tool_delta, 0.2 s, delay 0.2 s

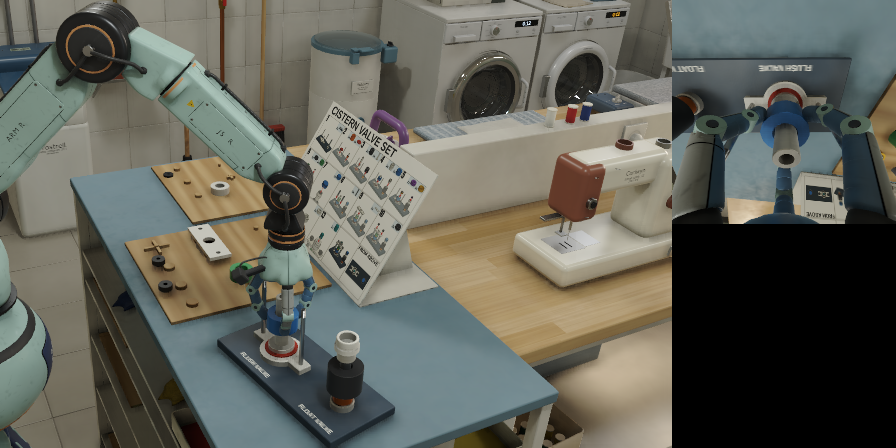R -39 803 1123, 0 100 0, -17 0 99, 47, tips 0 -31 146, 28 16 146, -28 16 146. Base. Camera 902, 3 48 88, 100 -6 0

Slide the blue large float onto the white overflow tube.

R501501526500500500485t500513496i485490494m516490494 B500500500
